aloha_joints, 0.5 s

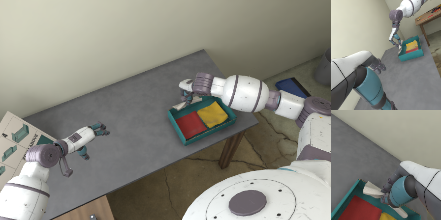R joints 67 56 -54 107 42 -73 52, 715 -298 867, -11 1 -99, 99 -9 -11, 0, tips 22 48 154, 30 67 156, 6 63 154. L joints 79 62 -64 107 104 -45 -38, 681 190 973, 10 -24 -97, -37 89 -26, 111, tips 21 8 153, 30 -124 155, 6 -123 155. Torso joints 483. Base. Camera 112 144 2007, 46 -24 -85, -51 -86 -4
[1.387, 1.083, -1.120, 1.863, 1.811, -0.787, -0.666, 0.93, 0.021, 0.008, 0.153, 0.030, -0.124, 0.155, 0.006, -0.123, 0.155, 1.165, 0.970, -0.945, 1.875, 0.739, -1.276, 0.901, 0.00, 0.022, 0.048, 0.154, 0.030, 0.067, 0.156, 0.006, 0.063, 0.154, 0.483, 0.000, 0.000, 0.000]

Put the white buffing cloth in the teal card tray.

[1.388, 1.082, -1.120, 1.863, 1.810, -0.788, -0.666, 0.93, 0.021, 0.007, 0.153, 0.030, -0.123, 0.155, 0.006, -0.123, 0.155, 1.038, 1.033, -0.943, 2.001, 0.507, -1.165, 1.051, 0.00, 0.023, 0.061, 0.150, 0.029, 0.055, 0.152, 0.006, 0.060, 0.153, 0.483, 0.000, 0.000, 0.000]
